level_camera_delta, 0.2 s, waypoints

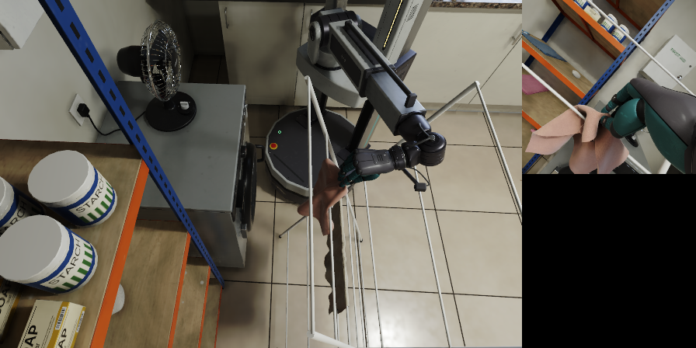R 216 803 422, -57 82 -6, -81 -58 -11, 0, tips 15 40 121, 22 54 121, 2 51 124, -12 48 120, -28 50 106. Camera 1911, -1 87 49, 100 2 0

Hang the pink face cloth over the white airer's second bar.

R517524498502501493500t506534478i497477489m504487493r500501500
